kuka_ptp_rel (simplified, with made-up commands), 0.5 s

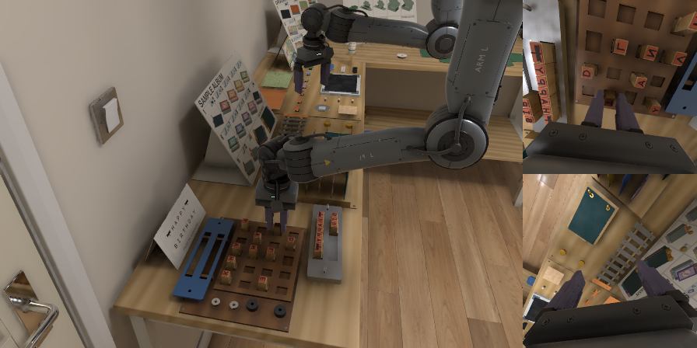R joints -15 4 -1 117 15 -102 32, 340 -272 210, 0 0 -100, 71 71 0, 94. L joints -5 8 -9 82 -27 -74 -56, 366 215 43, 0 0 -100, 100 -1 0, 24. Torso joints 771. Base. Camera 238 953 735, 18 -79 -58, -98 -20 -2

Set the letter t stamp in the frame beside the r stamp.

L: PTP_REL {A1 0.58, A2 0.50, A3 -1.16, A4 -2.04, A5 0.94, A6 1.70, A7 0.02}
L: GRIP(0.0)
